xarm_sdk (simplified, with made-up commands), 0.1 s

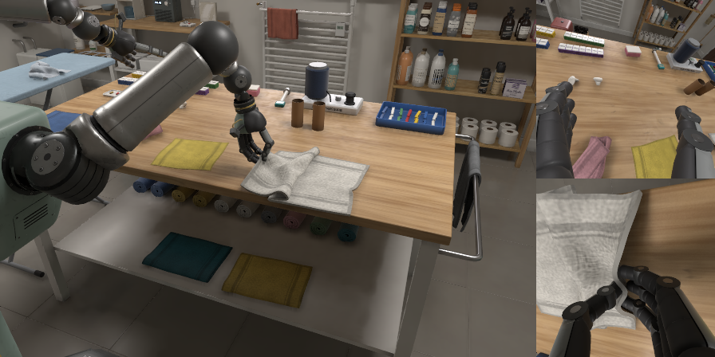R 592 -390 898, 4 -25 -97, 0 97 -25, 2, tips 0 -11 145, 23 1 145, 0 8 148, -23 -2 146. L 738 75 1110, 81 -20 -55, -10 -97 20, 126, tips 0 76 145, 23 -74 147, 0 -74 147, -23 -74 147. Camera -398 -818 1466, 80 32 -51, 37 -93 -1
right.set_servo_cartesian([591.8, -390.0, 898.3, -165.6, 2.2, -179.7])
right.set_gripper_position(14)
right.move_thumb(0.0, -11.3, 145.2)
right.move_index(23.0, 0.9, 144.8)
right.move_middle(0.0, 8.4, 148.4)
right.move_ring(-23.0, -1.6, 145.5)
left.set_servo_cartesian([738.4, 74.7, 1110.3, 160.2, -54.5, 10.2])
left.set_gripper_position(850)
left.move_thumb(0.0, 75.7, 144.9)
left.move_index(23.0, -74.1, 146.5)
left.move_middle(0.0, -74.1, 146.5)
left.move_ring(-23.0, -74.1, 146.5)

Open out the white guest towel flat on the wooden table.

right.set_servo_cartesian([591.2, -350.8, 896.3, -167.6, 3.0, -179.8])
right.set_gripper_position(0)
right.move_thumb(0.0, -1.1, 141.1)
right.move_index(23.0, 0.3, 144.5)
right.move_middle(0.0, -1.0, 144.8)
right.move_ring(-23.0, -3.1, 144.8)
left.set_servo_cartesian([738.0, 75.0, 1110.3, 160.1, -54.4, 10.3])
